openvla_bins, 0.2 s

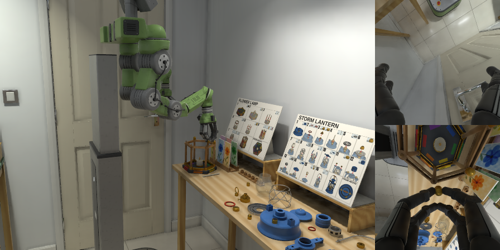R 125 81 1747, 10 99 7, 80 -12 58, 10, tips 18 -10 146, 18 16 146, -18 5 146, -18 -6 146. L -158 -113 2221, -2 98 20, -99 -4 13, 126, tips 18 96 131, 18 -96 133, -18 -97 133, -18 96 132. Base. Camera 1431, 2 -98 -20

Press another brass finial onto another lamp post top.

124 136 128 128 127 128 0 128 126 129 128 129 129 128 129 129 128 127 129 128 128 128 128 128 128 255 128 128 128 128 128 128 128 128 128 128 128 128 128 128 128
